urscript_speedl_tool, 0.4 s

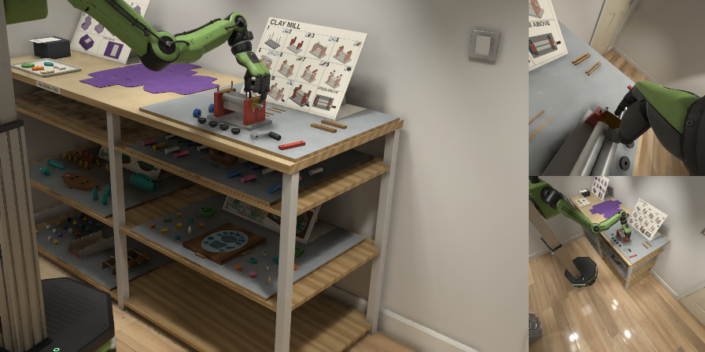R -12 546 1966, -9 99 4, 78 10 -62, 18, tips 17 23 124, 15 70 125, 6 43 74, -10 41 66. Base. Camera 652, 1 38 92, 100 -3 0

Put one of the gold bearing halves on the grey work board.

speedl(in_tool([0.000, 0.000, 0.000, 0.00, 0.00, 0.00]), a=5)
rq_move(223)
set_thumb([-0.001, 0.012, 0.000])
set_index([0.000, -0.014, 0.000])
set_middle([0.000, 0.000, 0.000])
set_ring([0.000, 0.000, 0.000])
set_base([0.000, 0.000, 0.000])
